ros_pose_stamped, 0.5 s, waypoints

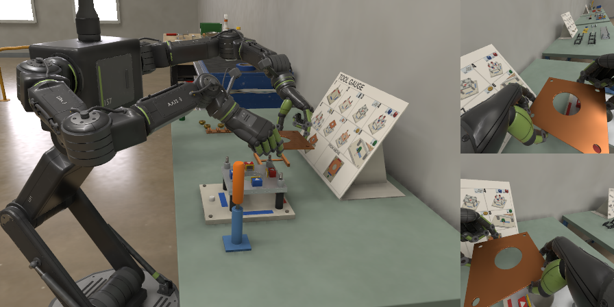R 570 -32 145, 18 47 -86, 97 -25 6, 33, tips 12 14 125, 14 79 125, 7 44 73, -10 40 65, -21 39 59. L 602 98 149, -5 -43 -90, -97 23 -5, 39, tips 11 -10 124, 13 -85 125, 6 -44 69, -10 -41 62, -21 -39 56. Base. Camera 822 -952 517, -33 87 -37, 93 36 2
right_pose: {position: {x: 0.5703, y: -0.0323, z: 0.1453}, orientation: {x: -0.757, y: -0.599, z: -0.223, w: 0.135}}
right_gripper: {position: 0.0327}
right_thumb: {thumb_x: 0.0119, thumb_y: 0.0136, thumb_z: 0.1245}
right_index: {index_x: 0.0137, index_y: 0.0790, index_z: 0.1254}
right_middle: {middle_x: 0.0065, middle_y: 0.0437, middle_z: 0.0725}
right_ring: {ring_x: -0.0097, ring_y: 0.0404, ring_z: 0.0650}
right_little: {little_x: -0.0215, little_y: 0.0393, little_z: 0.0589}
left_pose: {position: {x: 0.6016, y: 0.0982, z: 0.1493}, orientation: {x: 0.599, y: -0.769, z: 0.158, w: 0.158}}
left_gripper: {position: 0.0391}
left_thumb: {thumb_x: 0.0114, thumb_y: -0.0102, thumb_z: 0.1239}
left_index: {index_x: 0.0131, index_y: -0.0851, index_z: 0.1250}
left_middle: {middle_x: 0.0062, middle_y: -0.0435, middle_z: 0.0694}
left_ring: {ring_x: -0.0096, ring_y: -0.0409, ring_z: 0.0616}
left_little: {little_x: -0.0214, little_y: -0.0394, little_z: 0.0562}
base: {forward: 0.0000, left: 0.0000, turn_left: 0.000}

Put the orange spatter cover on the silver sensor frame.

right_pose: {position: {x: 0.5320, y: -0.1127, z: 0.1379}, orientation: {x: -0.750, y: -0.603, z: -0.235, w: 0.133}}
right_gripper: {position: 0.0293}
right_thumb: {thumb_x: 0.0156, thumb_y: 0.0160, thumb_z: 0.1247}
right_index: {index_x: 0.0145, index_y: 0.0773, index_z: 0.1256}
right_middle: {middle_x: 0.0065, middle_y: 0.0437, middle_z: 0.0728}
right_ring: {ring_x: -0.0098, ring_y: 0.0404, ring_z: 0.0642}
right_little: {little_x: -0.0213, little_y: 0.0393, little_z: 0.0590}
left_pose: {position: {x: 0.5601, y: 0.0137, z: 0.1470}, orientation: {x: 0.596, y: -0.772, z: 0.169, w: 0.141}}
left_gripper: {position: 0.0243}
left_thumb: {thumb_x: 0.0140, thumb_y: -0.0139, thumb_z: 0.1240}
left_index: {index_x: 0.0151, index_y: -0.0799, index_z: 0.1252}
left_middle: {middle_x: 0.0062, middle_y: -0.0435, middle_z: 0.0693}
left_ring: {ring_x: -0.0095, ring_y: -0.0406, ring_z: 0.0621}
left_little: {little_x: -0.0212, little_y: -0.0394, little_z: 0.0562}
